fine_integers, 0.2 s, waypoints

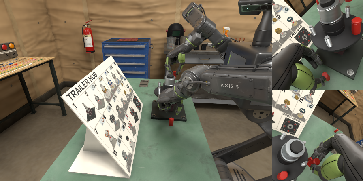R 368 28 187, -1 -1 -100, 97 -25 -1, 10, tips 15 34 124, 24 58 125, 6 59 125, -10 42 56, -22 42 51. L 377 199 77, -15 -20 -97, -80 59 0, 26, tips 15 -26 124, 24 -67 125, 6 -67 125, -10 -40 66, -21 -39 60. Base. Camera 428 748 423, 16 -89 -43, -99 -17 -2
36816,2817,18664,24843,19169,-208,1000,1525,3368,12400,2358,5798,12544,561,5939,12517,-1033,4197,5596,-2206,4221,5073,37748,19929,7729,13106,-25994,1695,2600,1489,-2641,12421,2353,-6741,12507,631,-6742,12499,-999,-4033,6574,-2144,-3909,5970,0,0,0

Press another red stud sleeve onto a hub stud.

37011,3034,18267,24846,19169,-209,0,1624,4367,12098,2254,5222,12351,600,5496,12343,-1007,4180,5625,-2169,4222,5055,37752,19929,7730,13108,-25990,1695,2573,1505,-2666,12418,2351,-6747,12505,629,-6748,12496,-1005,-4019,6533,-2158,-3930,5946,7,8,-1
